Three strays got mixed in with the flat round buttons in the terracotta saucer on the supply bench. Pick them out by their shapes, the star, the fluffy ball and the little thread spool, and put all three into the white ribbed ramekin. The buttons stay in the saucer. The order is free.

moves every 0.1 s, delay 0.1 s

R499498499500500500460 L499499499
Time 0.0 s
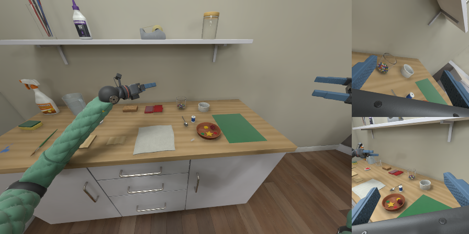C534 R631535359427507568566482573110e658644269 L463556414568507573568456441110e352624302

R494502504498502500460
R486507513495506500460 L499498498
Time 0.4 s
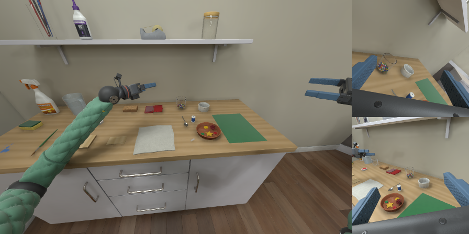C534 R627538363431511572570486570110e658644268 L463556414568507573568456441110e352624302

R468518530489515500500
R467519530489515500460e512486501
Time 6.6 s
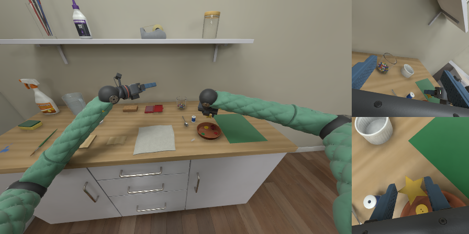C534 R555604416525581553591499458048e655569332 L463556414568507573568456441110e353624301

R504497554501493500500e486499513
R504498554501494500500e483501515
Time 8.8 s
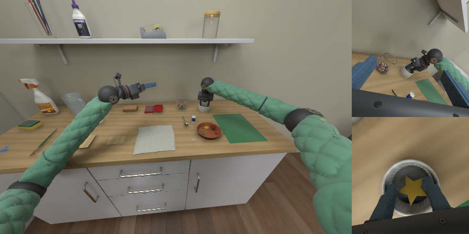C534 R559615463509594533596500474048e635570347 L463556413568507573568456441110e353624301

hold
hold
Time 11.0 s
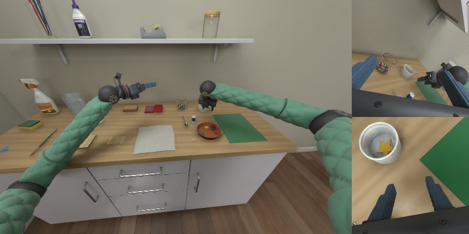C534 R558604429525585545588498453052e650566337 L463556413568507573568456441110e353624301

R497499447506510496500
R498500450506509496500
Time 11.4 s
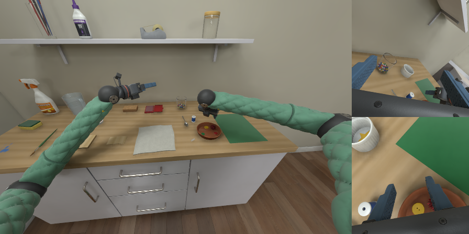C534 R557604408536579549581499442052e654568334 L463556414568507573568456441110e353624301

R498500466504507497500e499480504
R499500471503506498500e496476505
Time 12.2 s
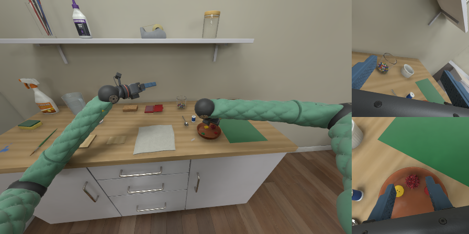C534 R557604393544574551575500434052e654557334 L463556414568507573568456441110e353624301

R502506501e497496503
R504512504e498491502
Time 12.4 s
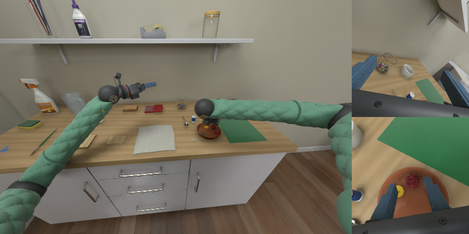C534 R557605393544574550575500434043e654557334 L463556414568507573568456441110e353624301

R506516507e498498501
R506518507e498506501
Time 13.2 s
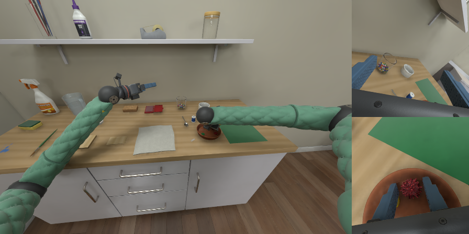C534 R561617397545574550575500433043e655558333 L463556414568507573568456441110e353624301

hold
R500499499500500500497
hold
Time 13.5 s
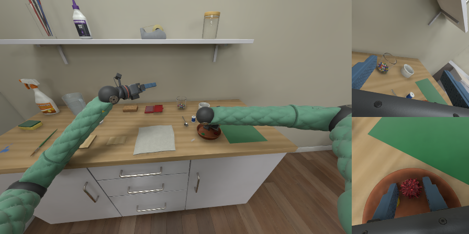C534 R561617397545574550575500433043e655558333 L463556414568507573568456441110e353624301

R500498499500500500497
hold
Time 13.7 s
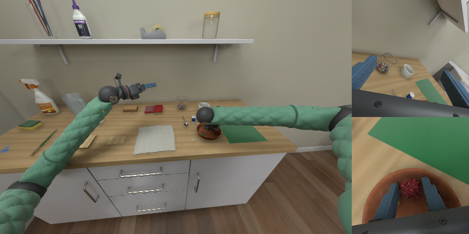C534 R561618397545574550575500433040e655558333 L463556414568507573568456441110e353624301

R499498499500500500497
hold
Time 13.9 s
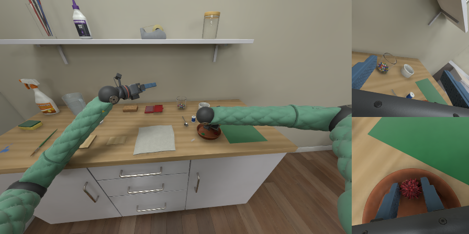C534 R561617397545574550575500433037e655558333 L463556414568507573568456441110e353624301

R500499499500500500497
hold
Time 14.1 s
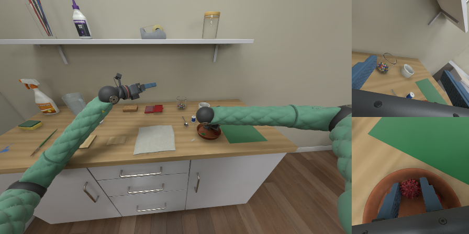C534 R561617397545574550575500433034e655558333 L463556414568507573568456441110e353624301

hold
R500499499500500500497
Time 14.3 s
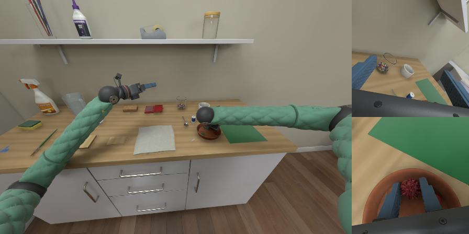C534 R561617397545574550575500433032e656558333 L463556414568507573568456441110e353624301

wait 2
R499499499500500500497
R499493499
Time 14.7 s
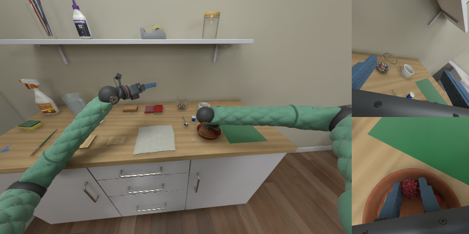C534 R561617397545574550575500433030e656558333 L463556414568507573568456441110e353624301

R500484500
R500474507500499500497
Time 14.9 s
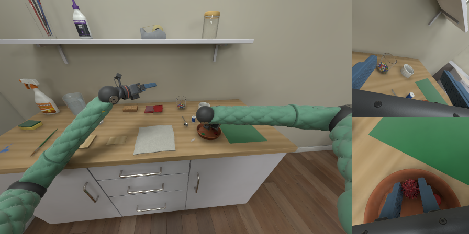C534 R561616397545574550575500434028e655558333 L463556414568507573568456441110e353624301

R499468517501498499500e495486505 Le502501502
R499469531501496499500e493485507
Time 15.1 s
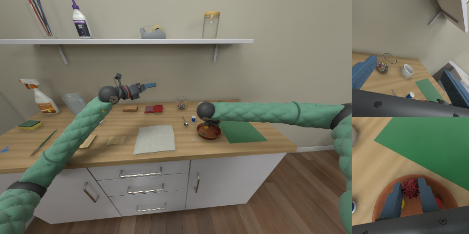C534 R561610400544574551575500434027e656556333 L463556414568507573568456441110e353624301

R498477545501493499497e490491509
R498486554502491499500e489495510 Le502500502
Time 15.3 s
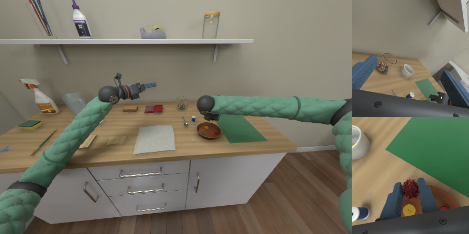C534 R561604408543574552578500437026e655552334 L463556414568507573568456441110e353624301

R498491557502490499500e487498512
R498492558503490499500e484498514
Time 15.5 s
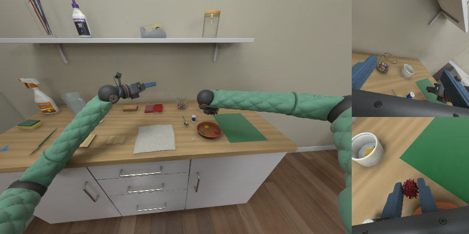C534 R560602416541573555581500441026e653550335 L463555414568507573568456441110e353624302

R498497556503490499497e484503514
R497498556503490499500e484503514
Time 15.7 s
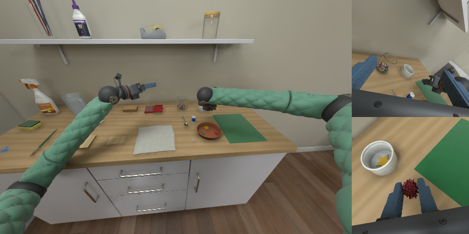C534 R560601432537572559585500448025e651550337 L463556414568507573568456441110e353624301

R497500553502490499500e482503515
R498501545502492499500
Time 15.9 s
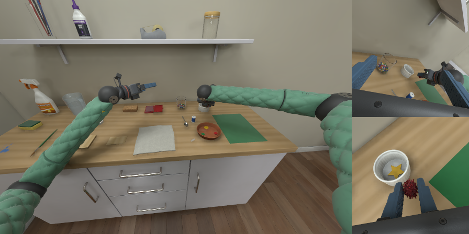C534 R559601441534571562588500453024e648550340 L463556414568507573568456441110e353624301

R498501539502493500500
R499502532502494500497
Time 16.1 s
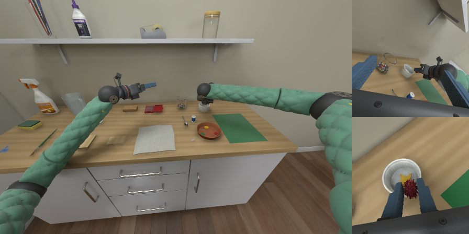C534 R559601453530570565591499459024e645550342 L463556413568507573568456441110e353624301

R498501526502494500500
R499500517
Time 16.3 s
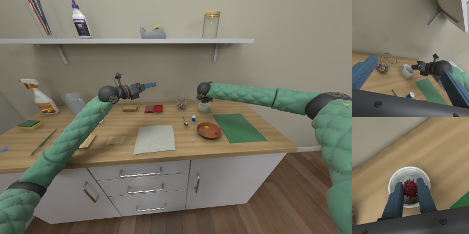C534 R559602460527569567593500463023e643551343 L463556413568507573568456441110e353624301

R499499508501498500500
R499499501
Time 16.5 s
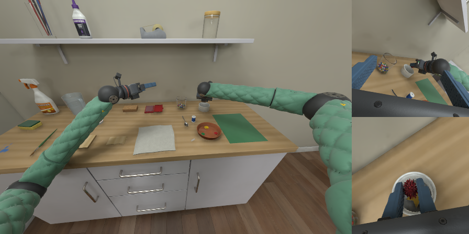C534 R559603463526569568594500465022e642552344 L463556413568507573568456441110e353624301

hold
hold
R501505502e492504506
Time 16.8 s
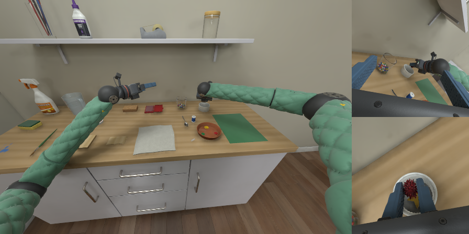C534 R559603463525569568594500465022e641552344 L463556413568507573568456441110e353624301

R503512506e492506506
R503517506e491510507
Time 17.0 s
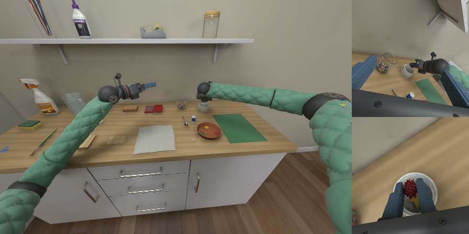C534 R559604464525569568594500465022e641552345 L463556413568507573568456441110e353624301

R502519505e491511507
R501518502
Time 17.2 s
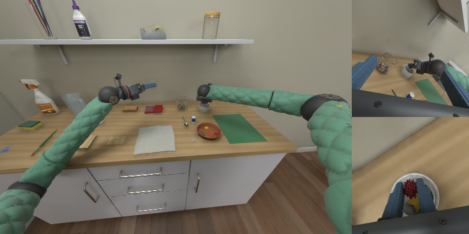C534 R560608466525569568594500465022e641554345 L463557413568507573568456441110e353625300

R501514500
R500511499
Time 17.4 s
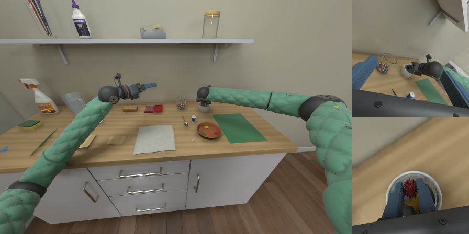C534 R560612466525569568594500465022e640555345 L463556413568507573568456441110e353624301

R500508499
hold
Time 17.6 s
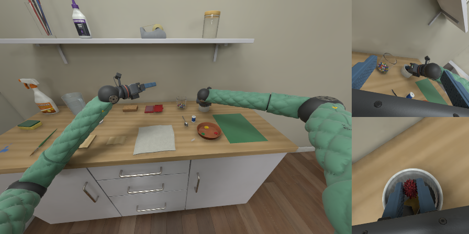C534 R560614466525569568594500465022e640556345 L463556413568507573568456441110e353624301

hold
R500499499
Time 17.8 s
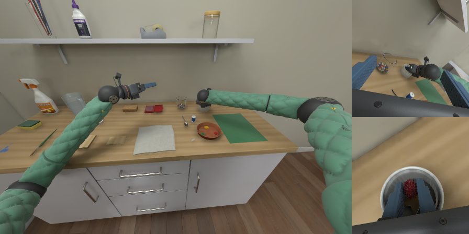C534 R560616467525569568594500465022e640557346 L463556413568507573568456441110e353624301

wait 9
R500499499500500500513
hold
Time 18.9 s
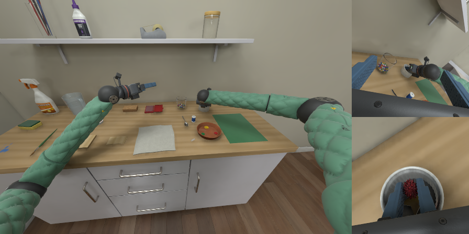C534 R560616467525569568594500465022e640557346 L463556413568507573568456441110e353624301

hold
hold
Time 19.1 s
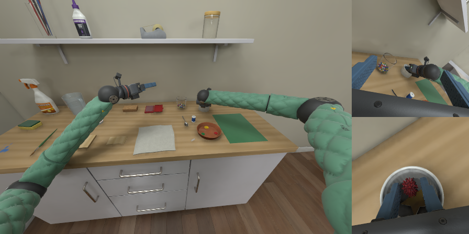C534 R560616467525569568594500465035e640557346 L463556413568507573568456441110e353624301

hold
hold
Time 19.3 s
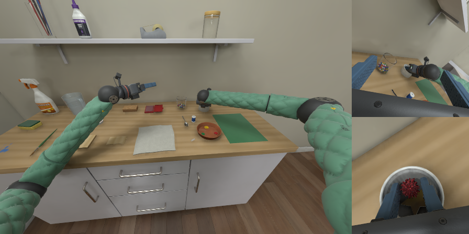C534 R560616467525569568594500465035e640557345 L463556413568507573568456441110e353624301

R499494499
R499486499
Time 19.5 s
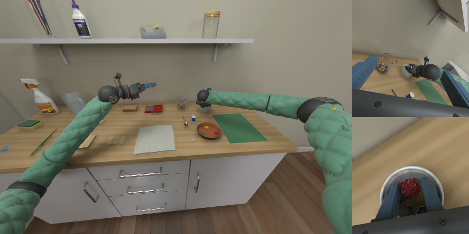C534 R560616467525569568594500465035e640557345 L463556413568507573568456441110e353624301

R498478495
R495472488500498500500
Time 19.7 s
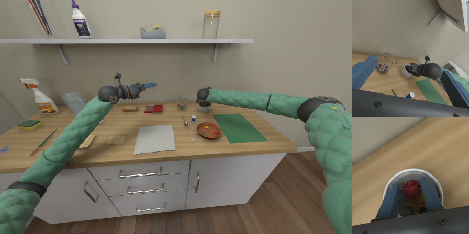C534 R560613466525569568594500465035e640556345 L463556413568507573568456441110e353624301

R489471478500494500500e504490497
R482477466499490500500e509490493
